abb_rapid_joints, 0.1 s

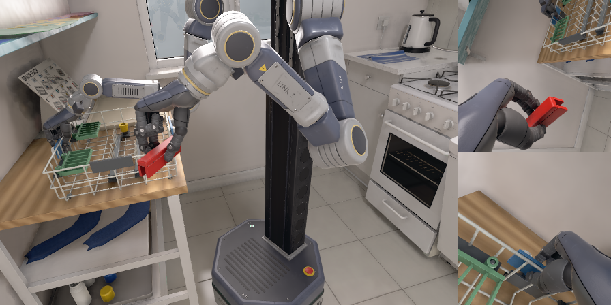R joints 15 24 6 79 -4 -56 2, 592 -381 908, 16 -7 -98, 91 -38 17, 0, tips 14 40 125, 16 57 126, 7 45 62, -10 43 56, -22 42 51. L joints 54 39 -49 114 56 -89 -42, 478 191 1080, 35 7 -93, -48 87 -11, 15, tips 15 -31 124, 24 -60 126, 6 -61 125, -10 -43 56, -22 -41 51. Torso joints 668. Base. Camera 648 627 1328, -52 -69 -50, -78 62 -6
T_ROB_R: MoveAbsJ [14.9,23.8,6.0,79.3,-4.1,-55.9,2.3], vmax, fine, tool0;
T_ROB_R: g_MoveTo 0.0;
T_ROB_R: Set_thumb [14.0,40.4,124.8];
T_ROB_R: Set_index [15.9,56.5,126.0];
T_ROB_R: Set_middle [6.5,45.3,62.4];
T_ROB_R: Set_ring [-9.8,43.1,55.6];
T_ROB_R: Set_little [-22.3,42.3,50.6];
T_ROB_L: MoveAbsJ [53.7,39.0,-49.2,114.5,55.6,-88.6,-41.5], vmax, fine, tool0;
T_ROB_L: g_MoveTo 14.7;
T_ROB_L: Set_thumb [15.4,-30.7,124.3];
T_ROB_L: Set_index [23.8,-59.7,125.9];
T_ROB_L: Set_middle [6.4,-61.1,125.1];
T_ROB_L: Set_ring [-10.0,-42.5,56.0];
T_ROB_L: Set_little [-21.7,-41.5,51.3];
Set_torso [667.8];
Set_base [0.0,0.0,0.0];

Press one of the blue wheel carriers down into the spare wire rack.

T_ROB_R: MoveAbsJ [15.0,23.8,6.0,79.2,-4.0,-56.0,2.2], vmax, fine, tool0;
T_ROB_R: Set_thumb [15.1,49.9,121.7];
T_ROB_R: Set_index [17.2,47.8,122.9];
T_ROB_R: Set_middle [6.5,44.4,63.4];
T_ROB_R: Set_ring [-9.9,42.8,57.1];
T_ROB_R: Set_little [-21.4,41.3,51.5];
T_ROB_L: MoveAbsJ [53.7,39.0,-49.2,114.5,55.5,-88.6,-41.5], vmax, fine, tool0;
T_ROB_L: g_MoveTo 0.0;
T_ROB_L: Set_thumb [18.5,-52.0,117.2];
T_ROB_L: Set_index [21.9,-46.9,121.1];
T_ROB_L: Set_middle [6.1,-53.1,121.4];
T_ROB_L: Set_ring [-10.2,-42.8,55.6];
T_ROB_L: Set_little [-21.1,-41.0,51.8];
Set_base [0.1,0.1,0.0];
